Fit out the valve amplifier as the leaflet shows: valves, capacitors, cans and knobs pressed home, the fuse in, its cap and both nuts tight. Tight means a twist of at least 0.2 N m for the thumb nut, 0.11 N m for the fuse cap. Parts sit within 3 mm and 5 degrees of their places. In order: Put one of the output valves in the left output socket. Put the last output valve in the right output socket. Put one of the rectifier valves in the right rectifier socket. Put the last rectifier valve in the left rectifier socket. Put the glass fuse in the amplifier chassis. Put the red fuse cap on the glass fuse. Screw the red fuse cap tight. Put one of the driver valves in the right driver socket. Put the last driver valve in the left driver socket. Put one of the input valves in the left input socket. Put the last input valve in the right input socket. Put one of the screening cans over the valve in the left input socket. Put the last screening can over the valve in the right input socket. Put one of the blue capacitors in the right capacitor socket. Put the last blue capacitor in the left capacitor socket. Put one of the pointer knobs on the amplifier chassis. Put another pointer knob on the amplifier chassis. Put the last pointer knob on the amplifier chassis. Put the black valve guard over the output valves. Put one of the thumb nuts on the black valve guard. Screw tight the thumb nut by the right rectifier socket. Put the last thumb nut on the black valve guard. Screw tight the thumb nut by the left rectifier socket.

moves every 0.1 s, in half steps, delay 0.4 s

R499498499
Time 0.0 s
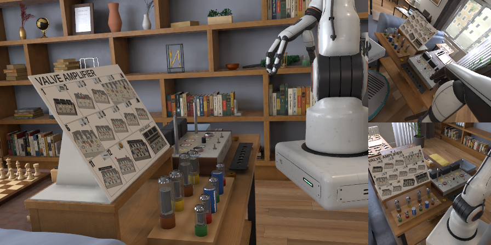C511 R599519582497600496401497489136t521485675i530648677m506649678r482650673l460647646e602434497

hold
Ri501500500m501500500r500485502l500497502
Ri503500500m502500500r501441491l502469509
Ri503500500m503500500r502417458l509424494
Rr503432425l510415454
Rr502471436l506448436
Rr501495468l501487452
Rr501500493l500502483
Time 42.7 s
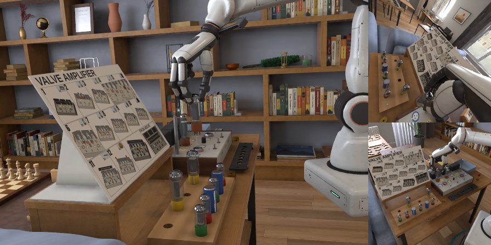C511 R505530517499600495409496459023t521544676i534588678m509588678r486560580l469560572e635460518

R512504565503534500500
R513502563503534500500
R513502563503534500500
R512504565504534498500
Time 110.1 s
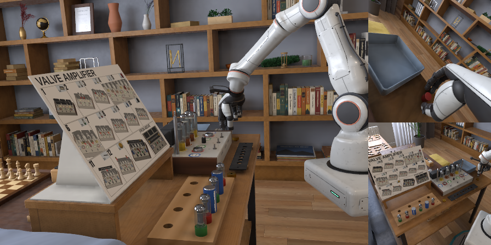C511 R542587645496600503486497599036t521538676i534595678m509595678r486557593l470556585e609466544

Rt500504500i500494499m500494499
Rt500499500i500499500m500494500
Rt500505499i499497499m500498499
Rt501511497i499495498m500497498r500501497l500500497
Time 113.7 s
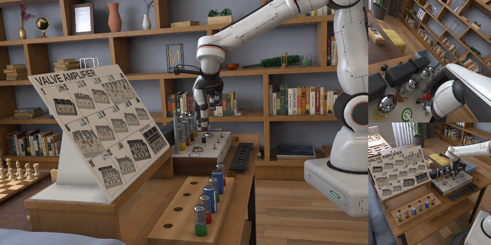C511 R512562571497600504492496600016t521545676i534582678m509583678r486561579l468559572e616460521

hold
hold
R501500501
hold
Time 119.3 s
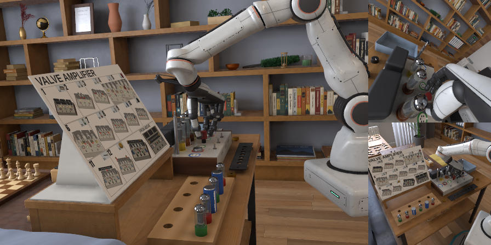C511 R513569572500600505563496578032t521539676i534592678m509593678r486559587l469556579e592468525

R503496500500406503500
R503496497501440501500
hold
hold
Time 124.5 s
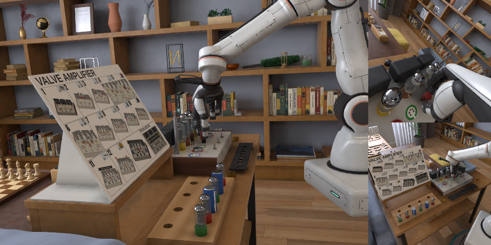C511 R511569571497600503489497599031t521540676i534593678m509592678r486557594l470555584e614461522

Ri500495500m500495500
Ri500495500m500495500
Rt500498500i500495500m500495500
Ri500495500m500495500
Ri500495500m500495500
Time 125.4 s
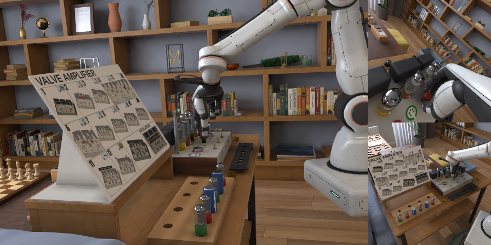C511 R511569571497600503489497599021t521542676i534584678m509584678r486557594l470555584e614461522

R501500501499502501500t501514496i499491497m499492497r500500496l501501496
R501500501499508501500m500492497r500500496l501501496
R501500501500532500500i498492498r500501496
R500500500501554499500r500501496l500501497
R500500500501564499500r500501496l500501497
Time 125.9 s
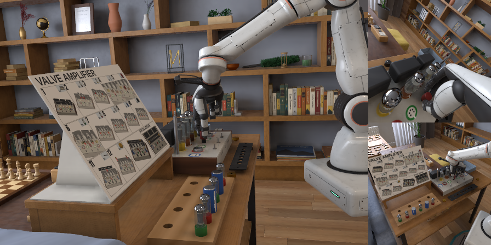C511 R511569571497600503489497599017t521545676i534583678m509582678r486557590l470555581e614461522

R500500500500566500500
R500500500499568499500r499501497l500501497
R500500500499562499500
R500502500499538499500
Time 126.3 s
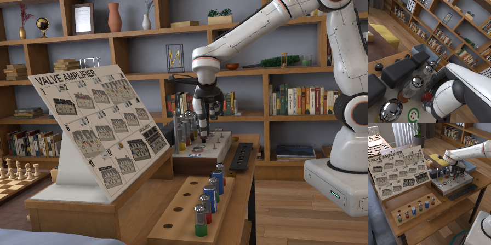C511 R512569571496600503506497600016t521544676i534582678m509581677r486557586l471557577e608462522

Rr500502498l500501499
R500500500
hold
R500500500500500500500t503511498i499495498m500495498r499501499
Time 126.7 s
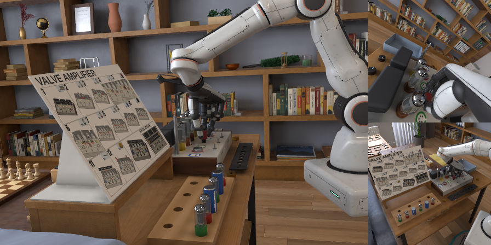C511 R513569572499600505559497581016t520544676i534582678m509581678r486558581l470558573e594467525

Rt501504499i500498499m500498499r499500500
Rt500499500i500501500m500501500r500499500
Rt500499500i500501500m500501500
Rt500498500i500502500m500502500
Rt500498500i500502500m500502500
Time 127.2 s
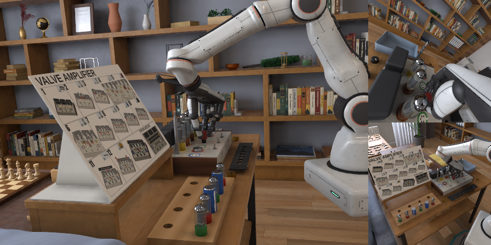C511 R513569572499600505563497578016t520544676i534582678m509582678r486560579l469559572e592468525

Rt500494500i500507500m500507500r500500502l500499502
Rt501496500i500508500m500510500r500499505l501496504
Rt501499500m500507500r499502507l500499506
Rt501502500r500499508l501499504
Rr500500505l501499507
Rm500499500r500500503
R503498500500492500500t501501500r500500503l501499505
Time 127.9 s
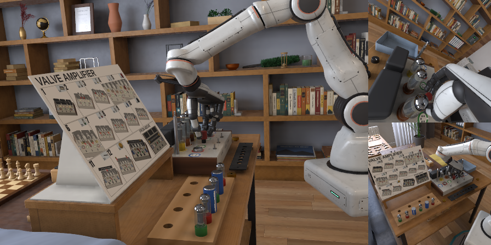C511 R513570572499600505563497578031t520538676i534590678m509590678r486558582l469558574e592468525

R501498501500456500500
R501498501500418500500r500499502
R504496498500402503500r500499502
R504494498500406503500
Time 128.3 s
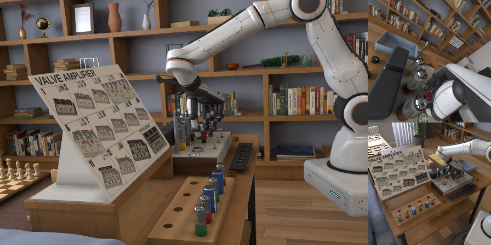C511 R513570572499600505563497578032t521540676i534592678m509593678r486559590l470556582e592468525

R504494498501440501500
R501496499
R500498500500498503500
hold
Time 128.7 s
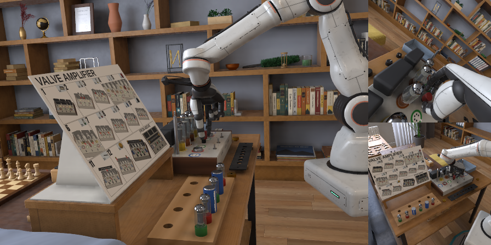C511 R512570572498600504525497597031t521540676i534592678m509592678r486558593l470555584e606463523

hold
R500500500t500502500i500498500m500497500
Rt500504500i500495500m500495500
Rm500495500
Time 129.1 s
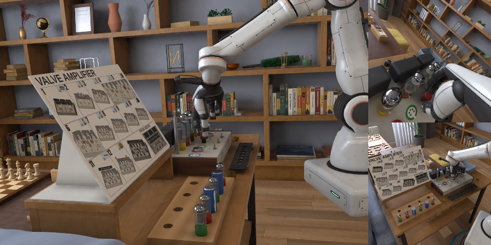C511 R511569571497600503489497599031t521540676i534592678m509592678r486557594l470555584e614461522

Rt500503500i500495500m500495500
Rt500498500i500495500m500495500
Ri500495500m500495500
Ri500495500m500495500
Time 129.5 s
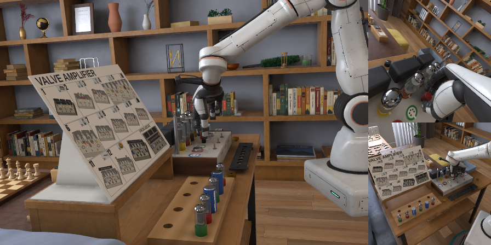C511 R511570571496600503490497599027t521542676i534590678m509590678r486557594l470555584e614461522

Rt500503499i499499499m500499499
Rt501509498i499497498m500497497r500500497l500501498
Rt501515497i499495498m499495497r500500496l501500496
Rt501514497i499493498m499493497r500500496l501501496
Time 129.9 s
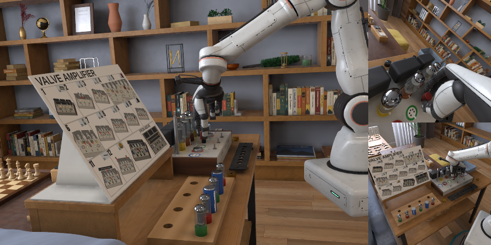C511 R511569571496600503489497599021t521542676i534584678m509584678r486557594l470555584e614461522

R501498501500502500500r500500496l501501496
R501500501500508500500t501513497i498492498r500500496l501501496
R501500501500530500500r500501496
R501500501500554500500m500494498r500501496l500501497
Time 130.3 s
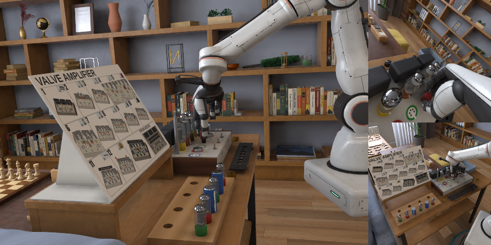C511 R511570571496600503489497599017t521545676i534583678m509583677r486557590l470556582e614461522

R500500500500564500500t501512497i499494498m500495499r499501496l500501497
R500500500500568497500t502514496i499493497m500495498r499501496l500501497
R500500500500568497500l500501497
R500500500499562499500r500502498l500501498
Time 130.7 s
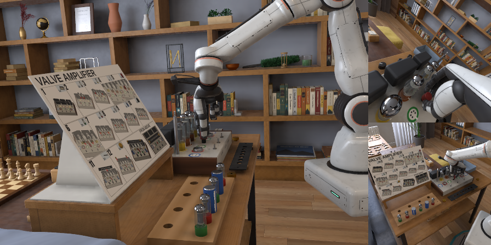C511 R511569571496600503500497600017t521544676i533583678m508582677r486557586l471557577e611461522

R501500501499538499500r500502498
hold
hold
Rt502510497i499495498m500496498r500501499
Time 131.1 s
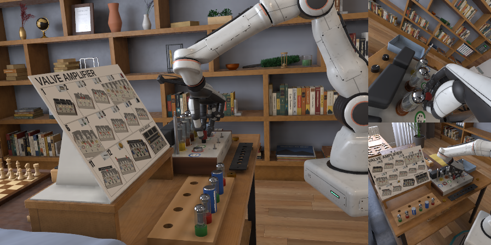C511 R513570571498600505549497587016t521544676i534582678m509582677r486559581l470558574e597466524

Rt501503499i500498499m500499499r500501500
Rt500499500i500501500m500501500r500499500
Rt500499500i500501500m500501500r500499500
Rt500499500i500502500m500502500
Rt500498500i500503500m500503500
Rt500495500i500507500m500507500r500500502l500499502
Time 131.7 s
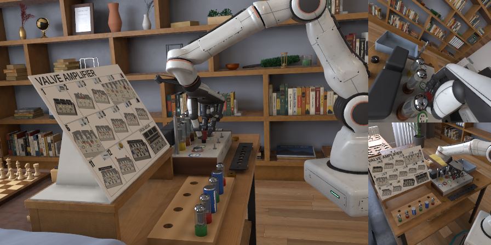C511 R513570572500600504563497578017t520544676i534583677m509582677r486561580l469559572e592468525

Rt501496500i500507500m500508500r500499502l501496504
Rt501499500r500498508l501498507
R501498499t501502501m500503501r500499506l501499505
Rr500499504l500500503
Rt500501500r500500503l500500502
R501498501501494501500i499500501l500500502
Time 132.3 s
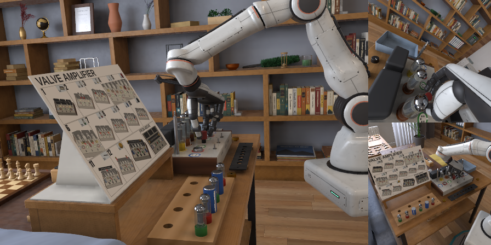C511 R513570572500600504563497578031t520538676i534590677m509590677r486559582l469557574e592468525

R501498501501456501500r499500503l500500502
R501498501500418500500r499500503l500500502
R503496500500400500500r500500503l501500503
R504496498499404501500
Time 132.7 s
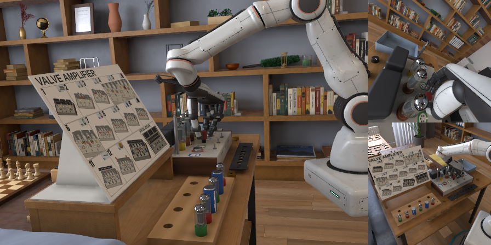C511 R513570572500600504563497578031t521540677i534592677m509593678r486558588l469556580e592468525

R504496498500440503500r500499502
hold
hold
hold
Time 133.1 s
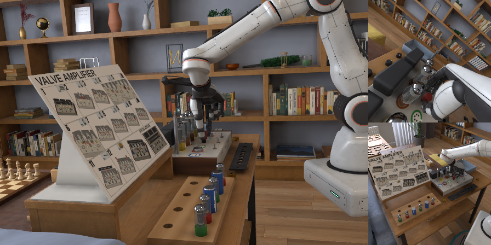C511 R512570572498600504516497599031t521540676i533592678m509593678r486558592l469556583e606463523

hold
Rt500503500i500496500m500497500
Rt500505500i500494500m500495500
Ri500494500m500495500
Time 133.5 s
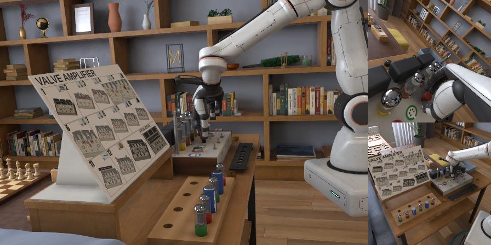C511 R511570571496600503489497599031t521540676i533592678m509593678r486557594l470556584e614461522

Rt500501500i500494500m500494500
Rt500499500i500494500m500495500
Ri500493500m500494500
Ri500499499m500494500
Rm500494500
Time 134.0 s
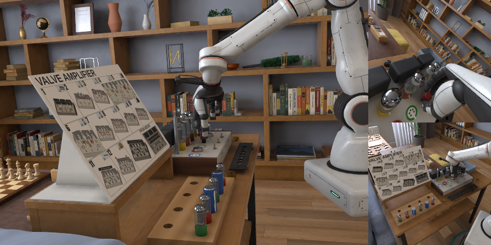C511 R511570571496600503490497599023t521543677i533587678m509588678r486557594l470556584e614461522

R501500499500508500500t501505499i500494499m500499499r500500499
R501500499500532500500t501511497i499491498m500497497r500501497l500500498
R501500499500554500500t501516496i498489497m500494496r500500496l500500496
R500502497500564500500t502516496m500493497r500500496l501500496
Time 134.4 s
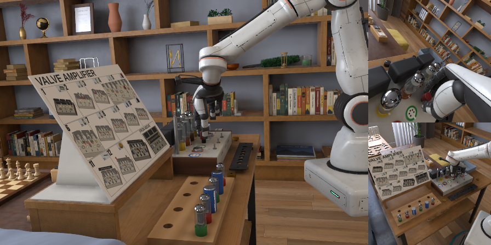C511 R511569571496600503490497599019t521542677i534582679m509582679r486557594l470556584e614461522

R500502500499568499500i498490497r500500496l501501496
R500500500499568499500r500500496l501501497
R500500500499560499500t504515496r500501496l501501497
R499502499499538499500r500501496l500501497
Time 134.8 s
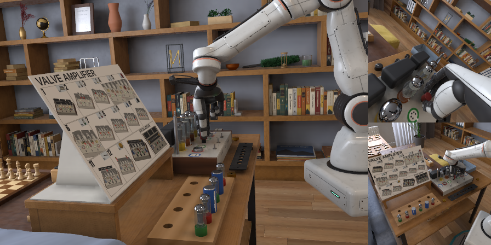C511 R512569571496600504512497599016t520543676i534581679m509581678r486557591l470556582e608462522

hold
Rt505515496r500501496l500501497
hold
Rt504511497i498493497m500495497
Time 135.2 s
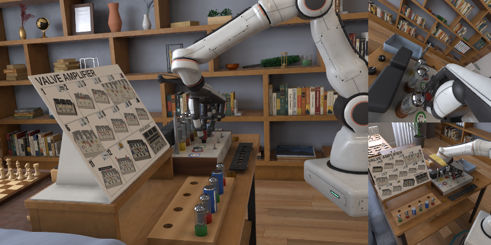C511 R513570572498600505558497581015t519544676i535580679m509581678r486557586l470557578e594467525

Rt501504499i499497499m500498499r500500501l500500501
Rt500499500i500501500m500501500r500499502
Rt500499500i500501500m500501500
R500500500t500498500i500502500m500502500r500500501
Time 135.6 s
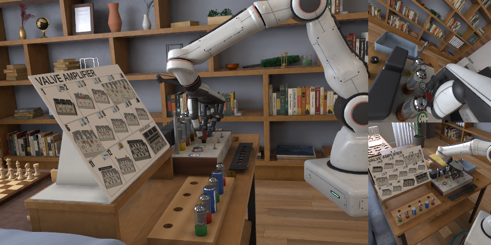C511 R513570572499600505563497578015t519544676i535580679m509581678r486558582l470558574e592468525

Rt500498500i500502500m500502500
Rt501495500i500507500m500507500r500500502l500499502
Rt501495500i499512499m500511500r499501505
Rt502498500i499508499r500499506l500499502
Rt501502500m500504500r500500506l500499502
Rm500499500r500500503l500500502
Rm500499500r500500503l500500502
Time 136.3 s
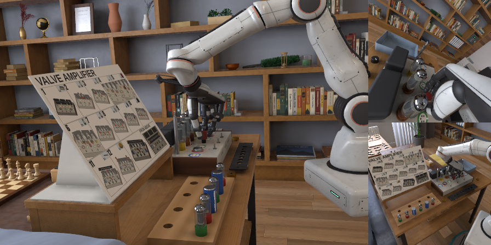C511 R513570572499600505563497578024t519540676i535585679m509585678r486557584l469558576e592468525

R501498501500492500500i500499500r500500503l501500502
R501498501500456500500l501500502
R501496501500418500500l500500502
R504496498501402501500l500500502
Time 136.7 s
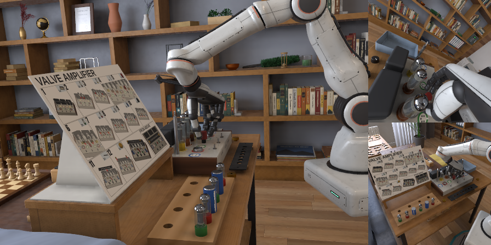C511 R513570572499600505563497578034t521539676i534593678m509594678r486557591l469557578e592468525

R503496497500406503500l500500502
R503496497500442503500
R503496500500480503500l501499501
Rl501499501
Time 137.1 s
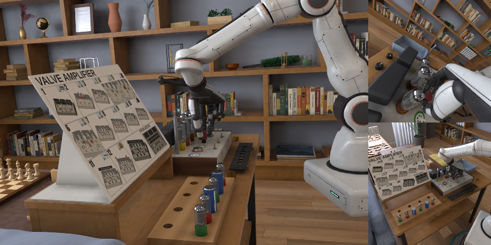C511 R512570572499600504534497594032t521540676i534592678m509593678r486557594l469557581e600464523

R500498500501500501500
Rl500499501
Rt500502500i500498500m500497500
Rt500504500i500496500m500495500
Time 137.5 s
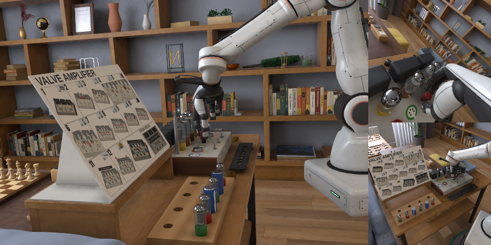C511 R511570571497600502489497599032t521540676i534592678m509593678r486557594l469557583e614461522

Ri500495500m500495500
Rt500504500i500495500m500495500
R501500501t501500500i500495500m500495500
Rt500499500i500495500m500495500
